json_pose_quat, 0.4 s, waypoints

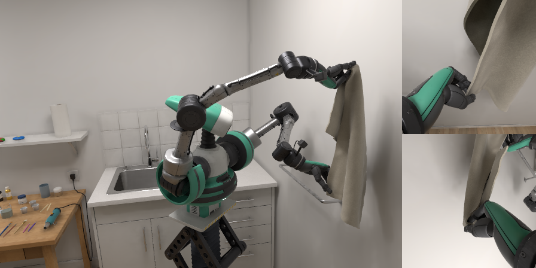R 536 69 1658, 62 67 41, 4 50 -87, 0, tips 12 42 125, 17 52 126, 6 45 63, -10 43 56, -22 42 51. L 493 99 1219, 62 -29 -73, -49 -87 -6, 5, tips 15 -35 124, 21 -55 126, 4 -54 126, -12 -55 122, -28 -55 110. Camera 705 -942 1689, -59 77 -24, 80 60 -5
{"right": {"position": [0.536, 0.069, 1.658], "rotation": [0.820, -0.469, 0.275, -0.180], "gripper": 0.000, "thumb": [0.012, 0.042, 0.125], "index": [0.017, 0.052, 0.126], "middle": [0.006, 0.045, 0.063], "ring": [-0.010, 0.043, 0.056], "little": [-0.022, 0.042, 0.051]}, "left": {"position": [0.493, 0.099, 1.219], "rotation": [0.064, 0.897, -0.247, 0.361], "gripper": 0.005, "thumb": [0.015, -0.035, 0.124], "index": [0.021, -0.055, 0.126], "middle": [0.004, -0.054, 0.126], "ring": [-0.012, -0.055, 0.122], "little": [-0.028, -0.055, 0.110]}}

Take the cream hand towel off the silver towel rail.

{"right": {"thumb": [0.021, 0.087, 0.099], "index": [0.026, 0.010, 0.098], "ring": [-0.011, 0.042, 0.056]}, "left": {"gripper": 0.000, "thumb": [0.015, -0.041, 0.124], "index": [0.021, -0.046, 0.125], "middle": [0.004, -0.047, 0.125], "ring": [-0.012, -0.048, 0.122], "little": [-0.028, -0.049, 0.110]}}
